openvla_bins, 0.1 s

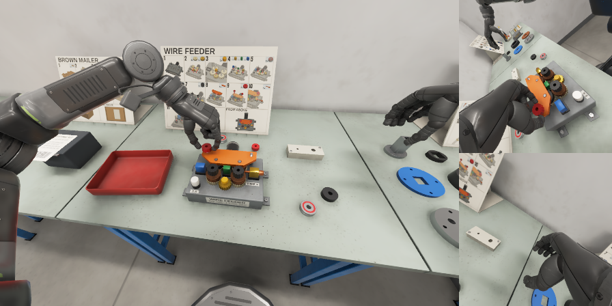R 412 -55 379, -11 67 73, 10 -72 68, 58, tips 15 11 124, 21 83 126, 4 83 125, -12 84 122, -27 85 109. L -63 -19 431, 2 70 72, -99 -10 13, 16, tips 15 -25 124, 15 -69 125, 6 -43 73, -10 -40 65, -21 -39 59. Base. Head 8 35. Camera 396, -2 -70 -71

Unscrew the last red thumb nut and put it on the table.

128 128 128 128 128 128 153 128 128 128 128 128 128 128 128 128 128 128 128 128 128 128 128 128 128 129 141 142 36 128 127 128 128 130 128 128 128 128 128 128 128 128 128 128 128 128 128 128 128
